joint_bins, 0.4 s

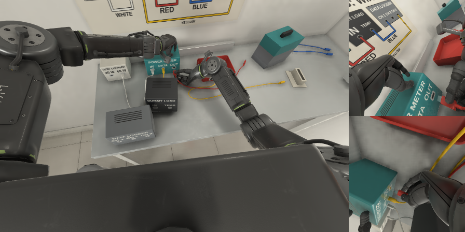R joints 28 21 -24 81 67 -66 128, 591 -75 42, 40 91 -5, -3 -4 -100, 3, tips 13 33 103, 20 49 105, 5 49 104, -9 36 47, -18 35 43. L joints 91 13 -117 74 29 -17 79, 654 -67 117, 30 -25 -92, -71 59 -39, 5, tips 13 -27 104, 13 -53 105, 5 -37 62, -8 -34 55, -18 -33 50. Torso joints 731. Base. Head -7 64. Camera 113 -8 559, 43 -5 -90, -12 -99 0

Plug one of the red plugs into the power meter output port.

132 124 129 116 130 131 122 0 128 128 128 128 128 128 128 128 128 128 128 128 128 128 128 126 127 128 126 127 129 128 67 129 129 128 128 128 128 128 128 128 128 128 128 128 128 128 128 128 128 128 128 128
